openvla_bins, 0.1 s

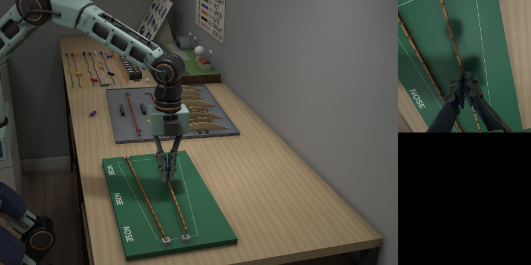R -82 108 1275, -4 92 39, 97 -6 23, 3. Base. Camera 1537, 3 -91 -42

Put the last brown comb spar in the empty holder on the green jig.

128 129 129 128 128 128 0 128 128 128
